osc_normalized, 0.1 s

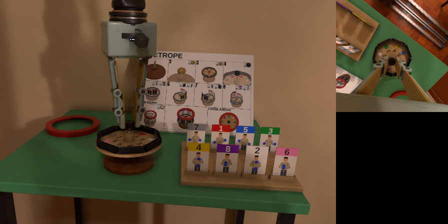R 643 561 129, 0 0 -100, -45 89 0, 27. Camera -74 413 377, 95 6 -30, 7 -100 3

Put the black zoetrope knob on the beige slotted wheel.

[0.000, 0.000, 0.000, -0.001, 0.002, -0.062, 0.76]
